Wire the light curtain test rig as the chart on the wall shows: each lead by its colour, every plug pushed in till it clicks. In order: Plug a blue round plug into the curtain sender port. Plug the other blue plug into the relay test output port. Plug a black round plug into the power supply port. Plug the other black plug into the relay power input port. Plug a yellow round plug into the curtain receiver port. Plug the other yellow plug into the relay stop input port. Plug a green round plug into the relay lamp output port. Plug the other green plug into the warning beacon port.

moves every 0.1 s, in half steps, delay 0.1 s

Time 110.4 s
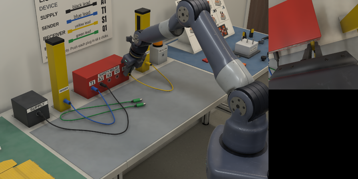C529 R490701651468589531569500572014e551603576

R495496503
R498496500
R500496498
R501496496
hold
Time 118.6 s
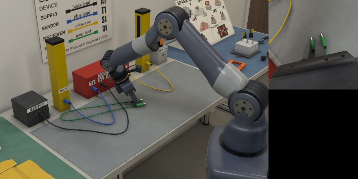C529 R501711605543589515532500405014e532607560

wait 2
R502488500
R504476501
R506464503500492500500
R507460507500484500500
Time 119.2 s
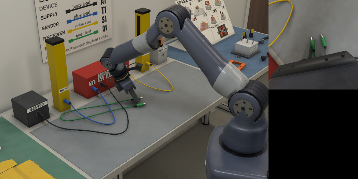C529 R501709605543589515532500405014e533605559

R508466512500476500500
R509478516500470500500
R509486516500468500500
R507488516500468500500
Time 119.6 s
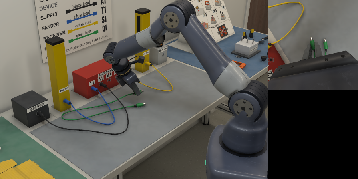C529 R503702608539589523550500414014e536600557

R507490516500468500500
R507492516502466500500
R506492513500466500500
R504492513500468502500
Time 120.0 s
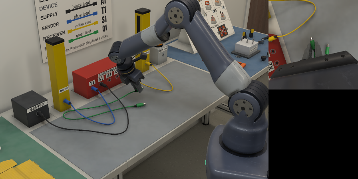C529 R504700611532589532570500429014e540596556

R501494514500468502500
R502496513500468500500
R500496512500468500500
R498498512500468500500
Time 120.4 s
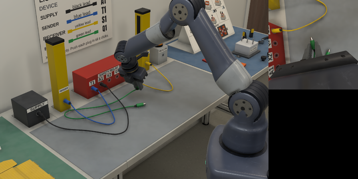C529 R504699614523589539585500448014e543593555

R496498511500466500500
R494496509500466500500
R494496509500468500500
R494496509500468502500
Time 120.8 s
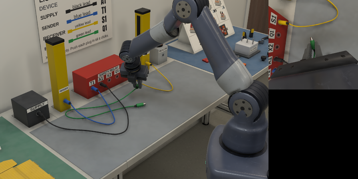C529 R503699616513589543596500471014e546590554

R492496509500466502500
R492494509502468500500
R492496509502468500500
R492496511500468500500
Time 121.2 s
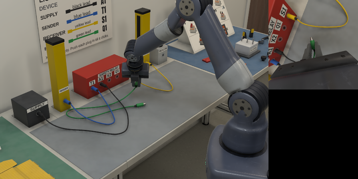C529 R501698618503589545600500492014e549588554

R490498510500468500500
R488498510500466500500
R488498512500466500500
R489498514500468500500
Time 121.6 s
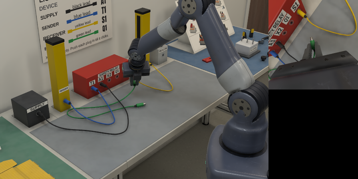C529 R499698620492589545599500517014e551588555

R487500514500468502500
R487500516500466502500
R485502518500466500500
R482504519500468500500
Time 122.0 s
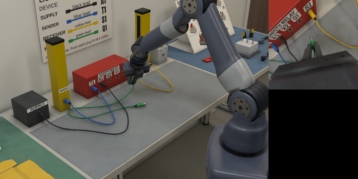C529 R496698624481589541591501541014e552588558

R478506522500468500500
R475508524500468500500
R475508524500472500500
R478508518500476500500
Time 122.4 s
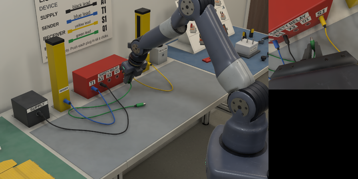C529 R490700629471589534577501564014e552591563

R485506516500482500500
R490504510500486500500
R495500505
hold
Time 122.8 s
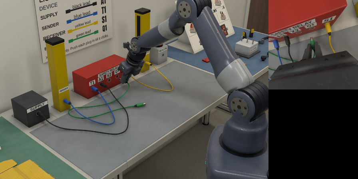C529 R487701632467589530568501573014e550595567

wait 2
R502498500
R501498504
R501498508
R501498508
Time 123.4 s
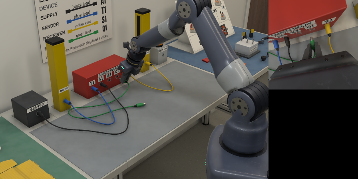C529 R487701633467589530568501573014e550595567

R503498509
R502498511
R500498512
R498500510
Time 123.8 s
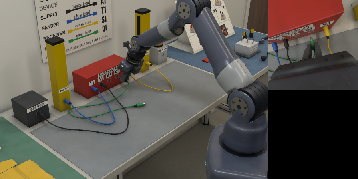C529 R487701636467589530568501573014e550596568

R498500510
R496500509
R495498507
R495498505
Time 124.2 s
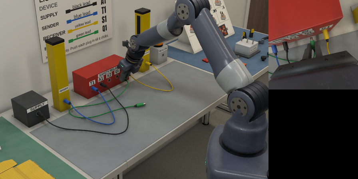C529 R486701638467589530568501573014e550598570

R495498505
R495498505
R497498504
R497500504
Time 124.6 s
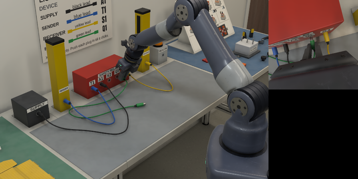C529 R485701639467589530568501573014e549599570

R495500505
R495498505
R495498507
R495498507
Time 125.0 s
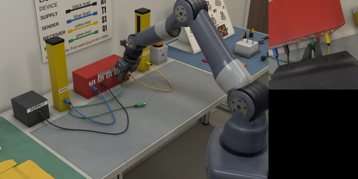C529 R484702640467590530568501573014e548600571

R495498507
R495498507
R492498509
R490498510
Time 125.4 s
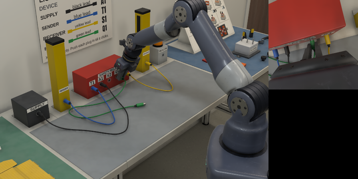C529 R483701641467590529568501573014e548601571

R490496512
R490496512
R490496510
hold
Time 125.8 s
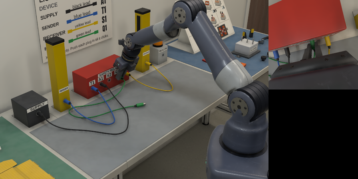C529 R482701641468590529568501573014e547602572

hold
R495498507
R499498504
R502498502
R504498499
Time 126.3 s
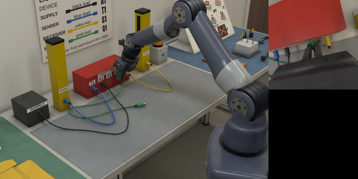C529 R482702641467590530568501573014e547601572

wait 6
R505498497
hold
hold
hold
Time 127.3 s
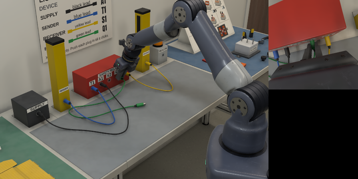C529 R482702641467589530568501573014e548601572

hold
hold
R502498498500500500500
hold
hold
hold
R502498498500500500517
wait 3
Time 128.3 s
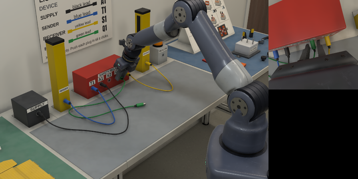C529 R482702641467589530568501573026e548601572

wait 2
R509484494
R519472487
R527464474502502500500
R531464463500506500500
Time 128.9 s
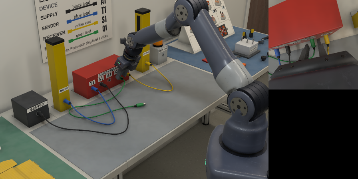C529 R483700640467589530568501573031e549598570

R530470455500516500500
R527482454500526500500
R520488459500532500500
R514490468500534500500
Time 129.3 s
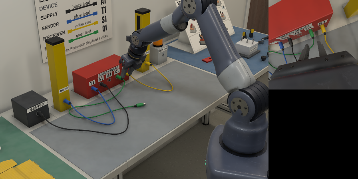C529 R490693632469589534574500567031e554590562

R511494474500534500500
R509496475500534500500
R509498475500534500500
R510498477500534500500
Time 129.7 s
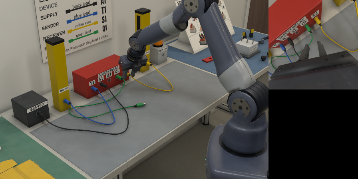C529 R492691625480589541590501543031e553587556

R510496477500534500500
R510496479500532500500
R510498479500532500500
R508498479500534500500
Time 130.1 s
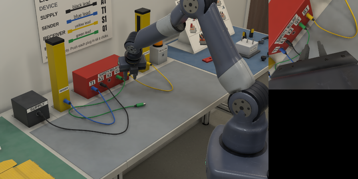C529 R494691621489589544597500523031e552586553

R508498479500534500500
R510498479500534500500
R512498478500534500500
R514500476500532500500
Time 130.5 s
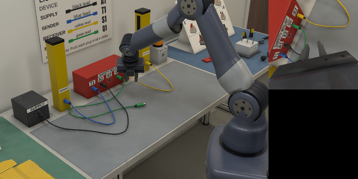C529 R496691616502589546600500494031e549587551

R512502476500532500500
R512504478498534500500
R512506478498534500500
R512506478500534500500
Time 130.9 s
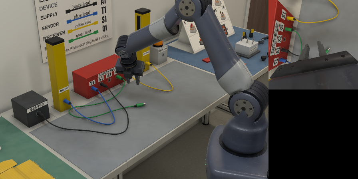C529 R498691611513589543595500469031e547587549

R512508478500532500500
R514510478500532500500
R512512480500534500500
R510512479500534500500
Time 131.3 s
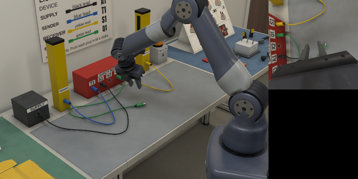C529 R501693606523589539586500449031e544589549

R510512479500532500500
R510514477500532500500
R510516479500534500500
R509516481500534500500
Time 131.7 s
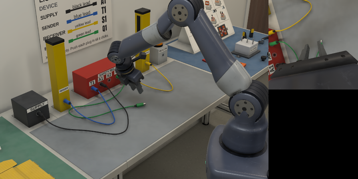C529 R503696601533589532568501427031e541592550

R511518482498534500500
R509518483498532500500
R508516487500528500500
R508514489500524500500
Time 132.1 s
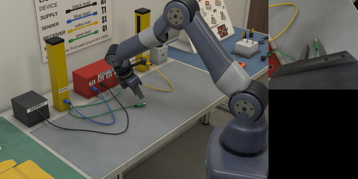C529 R504700598540589522548500412031e538595552

R505510493500518500500
R503506494500512500500
hold
R502500498
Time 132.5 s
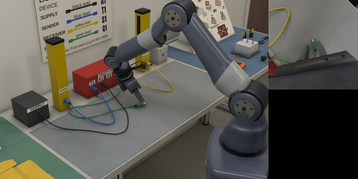C529 R505703596543589516535500406031e537597553

R502500498500500500500
hold
hold
R500502500
R500508502
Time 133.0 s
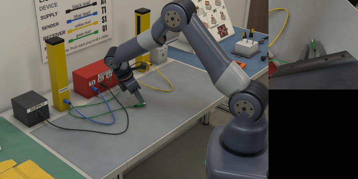C529 R505703596543589516534500406031e537597553

R500512502
R499514504
R502518502500498500500
R502520500
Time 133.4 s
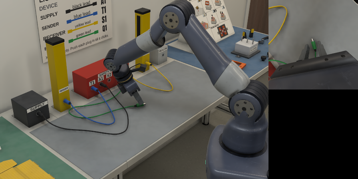C529 R505706596543589516534500406031e535599554

R502518498
R502514500
R502510500
R502506498
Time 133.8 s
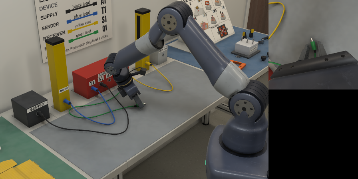C529 R505710596543589516535500406031e534601555

R502502498
hold
R502500500500500500469
hold
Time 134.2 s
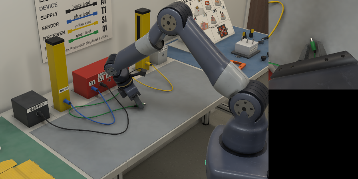C529 R505711596543589516535500406031e534601555

hold
hold
hold
hold
hold
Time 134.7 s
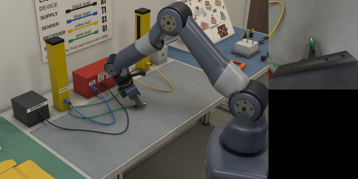C529 R505711596543589516535500406014e534601555

hold
R502488498
R506474499
R513462504500496502500
R525460511500492502500
R542466518500486500500
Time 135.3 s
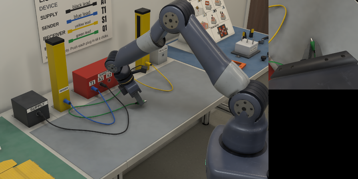C529 R507706596543589516536500407014e536598554

R557474522500480498500
R562478527500478500500
R560480529500478500500
R560476527500478500500
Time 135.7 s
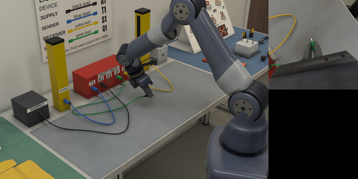C529 R517700601540589522548500413014e545591553

R559472525502478500500
R561470525502478500500
R561472525500476500500
R558474527500476500500
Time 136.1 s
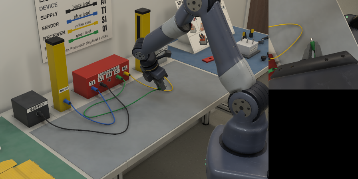C529 R530695607535589529563500422014e556583552

R558474527500478498500
R556474528500478498500
R556474530500476500500
R556472530500474500500
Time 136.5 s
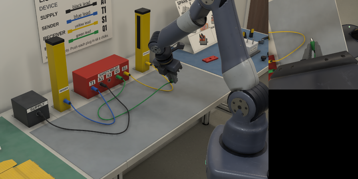C529 R541690612531589534574500433014e566578549

R555472534500472500500
R552480538500472500500
R551488542502470500500
R547490545502470500500
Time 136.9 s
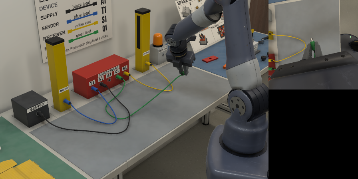C529 R554684621522589539587500451014e576574547

R544488549500470498500
R543490554500470498500
R541496556500470500500
R536496557500470500500
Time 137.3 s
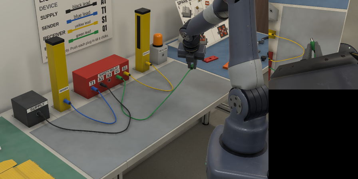C529 R563682630514589543595500470014e582574548

R533496555500470500500
R532496557502468500500
R532494559502468500500
R529494556500468498500
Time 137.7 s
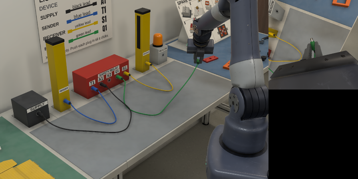C529 R571682642503589545600500492014e586576554

R525496555500468498500
R517500552500466500500
R510502548502466500500
R496508546502466500500
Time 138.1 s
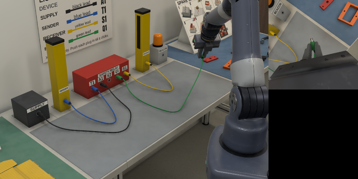C529 R577681656491589544598500519014e589579562

R482514544500468500500
R470520543500468500500
R462522544500468500500
R456524543500468500500
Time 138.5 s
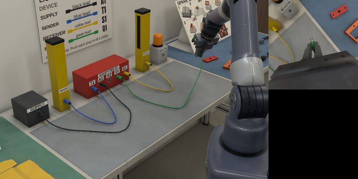C529 R574684666481589541591500542014e590585572

R452526540502472500500
R448528539502476500500
R448528539500478500500
R450528540500482500500
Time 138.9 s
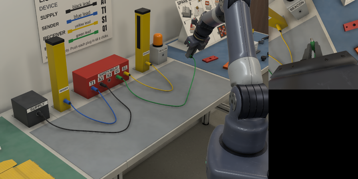C529 R565689674473589537581500559014e587594583

R452526540502486500500
R454524541502488500500
R454524541500490500500
R459520533500492500500
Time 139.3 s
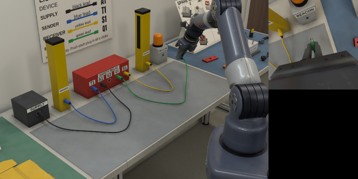C529 R553696685468589533572500570014e583605592

R466516529
R474510520
R482508511
R491502504
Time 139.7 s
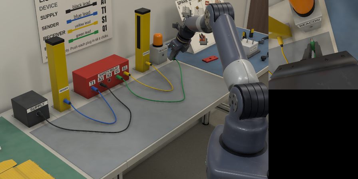C529 R545701691467589531569500572014e579614597

hold
hold
hold
R502498500
R501498504
